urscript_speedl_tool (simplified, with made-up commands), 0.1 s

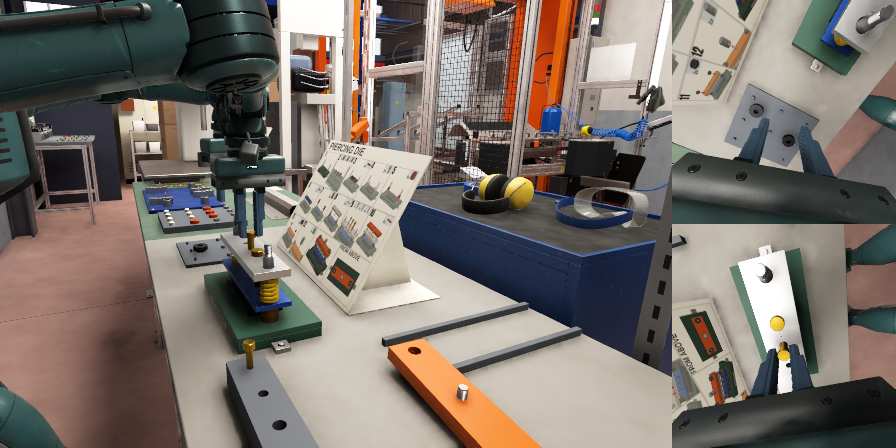R -140 193 690, 0 100 0, -90 0 -44, 16. L -225 180 924, 0 100 0, -75 0 -66, 40. Base. Camera 337, 0 25 97, 100 -1 0

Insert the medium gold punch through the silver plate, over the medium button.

right: speedl(in_tool([0.000, 0.000, 0.017, 0.00, 0.00, 0.00]), a=5)
right: rq_move(241)
left: speedl(in_tool([0.000, 0.000, 0.000, 0.00, 0.00, 0.00]), a=5)
left: rq_move(163)
set_base([0.000, 0.000, 0.00])
